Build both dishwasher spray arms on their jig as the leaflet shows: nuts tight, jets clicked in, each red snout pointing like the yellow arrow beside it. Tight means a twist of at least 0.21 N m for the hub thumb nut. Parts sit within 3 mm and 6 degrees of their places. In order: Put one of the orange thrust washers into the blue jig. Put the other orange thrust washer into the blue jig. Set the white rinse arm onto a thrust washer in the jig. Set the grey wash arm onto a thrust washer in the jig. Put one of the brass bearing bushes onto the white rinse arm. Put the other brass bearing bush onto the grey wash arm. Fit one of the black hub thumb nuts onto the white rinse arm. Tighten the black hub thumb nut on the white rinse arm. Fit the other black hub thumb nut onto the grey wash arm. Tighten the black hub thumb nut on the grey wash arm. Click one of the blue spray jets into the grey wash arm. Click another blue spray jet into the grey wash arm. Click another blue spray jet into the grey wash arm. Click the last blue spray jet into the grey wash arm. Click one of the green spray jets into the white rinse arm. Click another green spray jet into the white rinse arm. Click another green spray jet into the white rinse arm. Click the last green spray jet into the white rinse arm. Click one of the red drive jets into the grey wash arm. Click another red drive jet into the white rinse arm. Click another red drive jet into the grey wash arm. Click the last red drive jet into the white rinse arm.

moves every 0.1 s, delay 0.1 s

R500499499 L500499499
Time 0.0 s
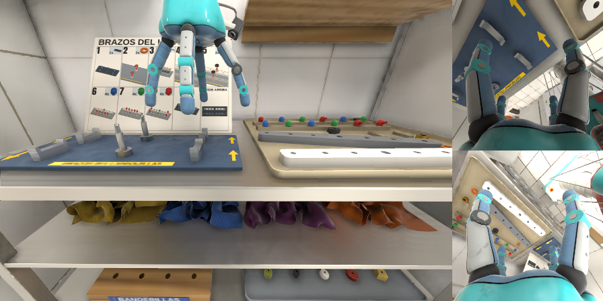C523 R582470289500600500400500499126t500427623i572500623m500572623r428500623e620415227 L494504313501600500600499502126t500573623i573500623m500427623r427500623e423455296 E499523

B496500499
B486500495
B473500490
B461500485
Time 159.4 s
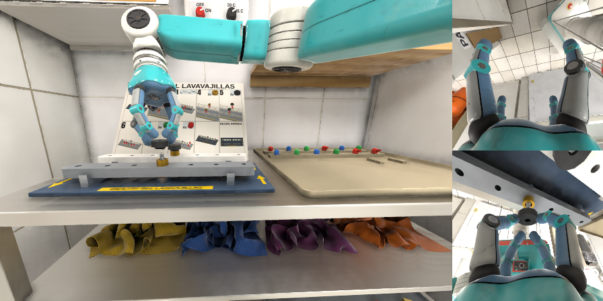C512 R474509319519591463592471475026t500474623i527500623m500513618r486500618e536464333 L403501225500600501583500556126t500573623i573500623m500427623r427500623e381454156 E466512

Ri487498495
Ri487498495
Ri487498495
R501499500500500499500i487498495
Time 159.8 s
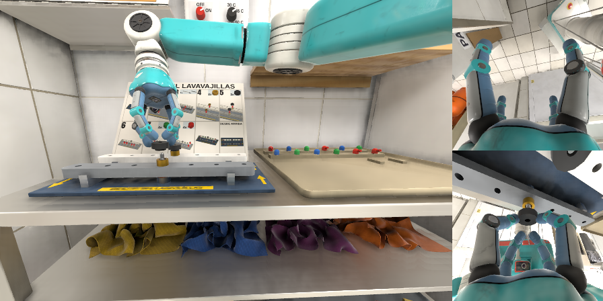C512 R474509319519591463592471475026t500474623i527500623m500513618r486500618e536464333 L403501225500600501583500557126t500573623i573500623m500427623r427500623e381454156 E466512

R502501499499500498500t500510496i487498495
R502501498i487498496
R502501498i487498495
R502502498i487498495
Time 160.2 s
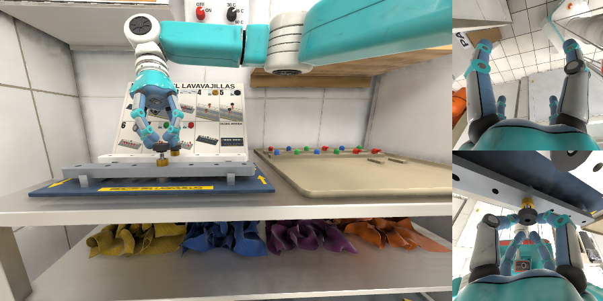C512 R475510319521590462592469475026t500474622i527500623m500513618r486500618e536465333 L403501225500600501582500557126t500573623i573500623m500427623r427500623e381454156 E466512

R501503499i486498495
Ri487498495
Ri487498495
Ri487498495
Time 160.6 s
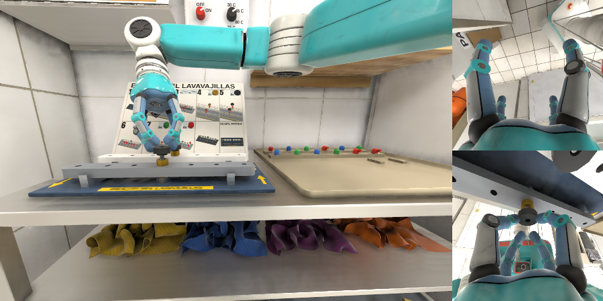C512 R475511319521590462592469475025t500474622i527500623m500513618r486500618e536466333 L403501225500600501583500557126t500573623i573500623m500427623r427500623e381454156 E466512

Ri486498495
Ri486498495r501500500
R501500499t500510496i485498495m500499500
R501502499t500508497i488498496
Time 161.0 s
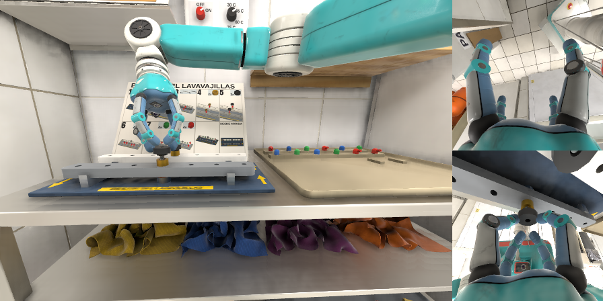C512 R475511319520590462592469475025t500474622i527500623m500513618r487500618e536466333 L403501225500600501583500557126t500573623i573500623m500427623r427500623e381454156 E466512

Rt500503499i496499499m500500499
Rt500499500i501500500m500501500r498500500
Rt500499500i502500500m500503500r497500500
Rt500498500i503500500m500504501r495500501
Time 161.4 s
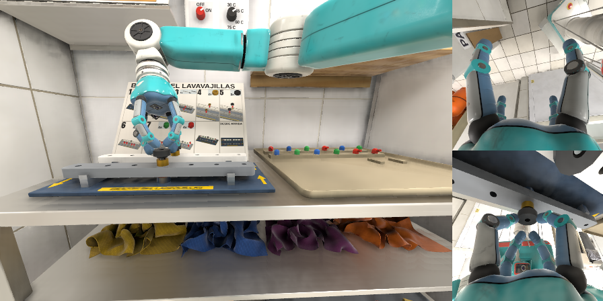C512 R475512319521590462592469475027t500472623i528500623m500512618r487500618e536466334 L403501225500600501583500557126t500573623i573500623m500427623r427500623e381454156 E466512

Rt500497500i504500500m500505501r495500501
Rt500489500i511500500m500518504r483500503
Rt500487500i508500500m500519504r482500504
Rt500492500m500517503r484500503
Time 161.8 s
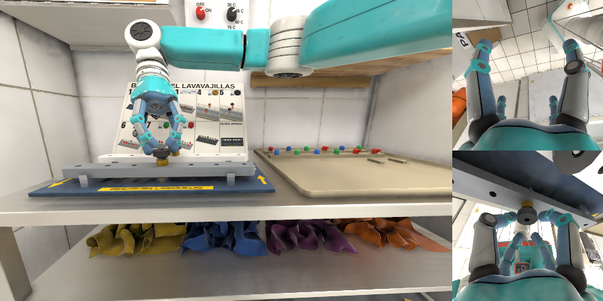C512 R475512319521590462592469475046t500464623i535500623m500524620r476500620e536466334 L403500225500600501583500557126t500573623i573500623m500427623r427500623e381454156 E466512

Rt500499500m500510502r490500502
R500499500t500503500m500506501
R499500500505500502500e504494500
R499500501510500505500r498500500
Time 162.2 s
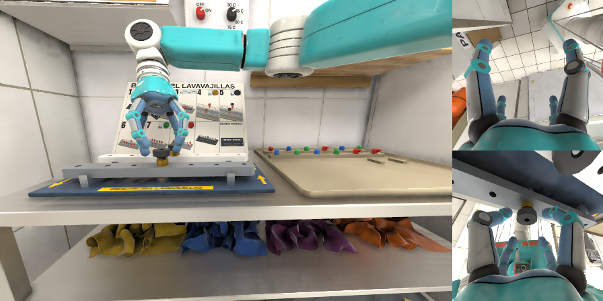C512 R475513319520591463592469475062t500461623i538500623m500537623r463500623e537465334 L403501225500600501583500557126t500573623i573500623m500427623r427500623e381454156 E466512

R499500501512500507500
R499501502513500508500
R499501502514500508500
R499501502514500508500
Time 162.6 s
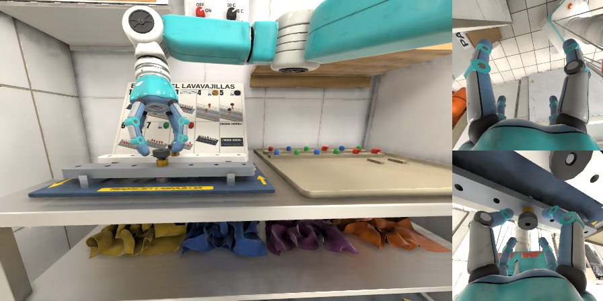C512 R474514320510598481594484470062t500462623i538500623m500538623r462500623e542462335 L403501225500600501583500557126t500573623i573500623m500427623r427500623e381454156 E466512

R499501501513500507500
R499501501512500506500e506492500
R499500501507500504500
R500498500
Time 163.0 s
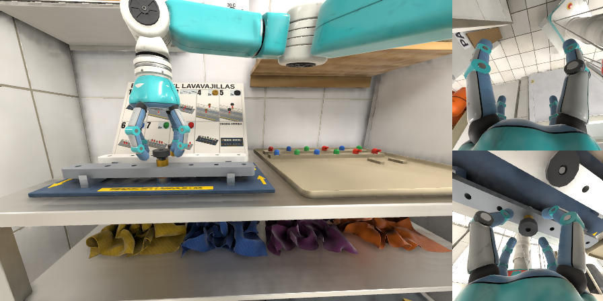C512 R473515322500600500595499469062t500462623i538500623m500538623r462500623e544459335 L403501225500600501583500557126t500573623i573500623m500427623r427500623e381454156 E466512

hold
Rt500504500i496500500m500496500r504500500
Ri495500500m500495500r505500500
Rt500505500i495500500
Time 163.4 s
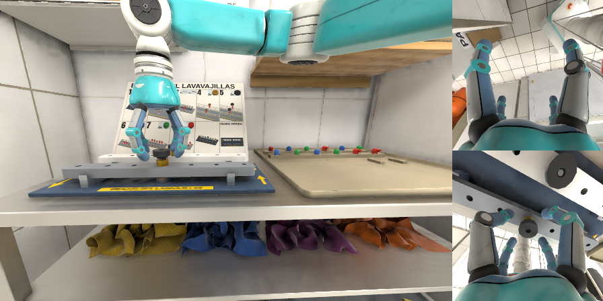C512 R473515322500600500595500469057t500465623i536500623m500535623r464500623e544459335 L403501225500600501583500556126t500573623i573500623m500427623r427500623e381454156 E466512

Rt500505500i495500500m500495500r505500500
Rt500505500i495500500m500495500r505500500
Rt500504500i495500500m500495500r505500500
Rt500504500i495500500m500495500r505500500
